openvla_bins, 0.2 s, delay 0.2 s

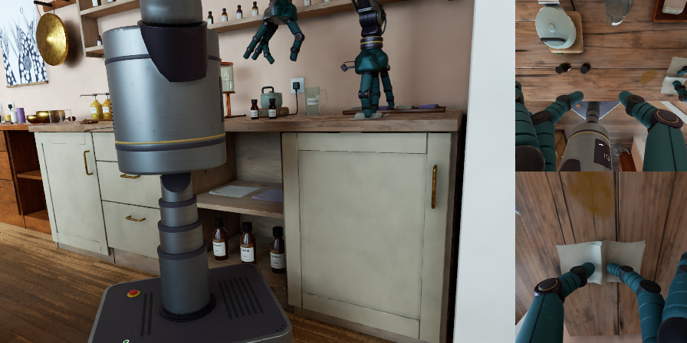R 449 -244 1417, 4 98 19, 58 -18 80, 26, tips 0 -29 232, 37 164 207, 0 25 234, -37 164 206. L 109 -517 1597, 5 98 20, 86 6 -51, 80, tips 0 55 232, 37 -164 206, 0 -53 235, -37 -164 207. Camera 992, -5 -98 -20

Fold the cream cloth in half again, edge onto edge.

128 127 128 129 128 128 24 128 128 128 128 128 128 128 126 128 128 128 128 128 128 128 128 128 128 101 128 128 128 128 128 128 128 128 128 128 128 128
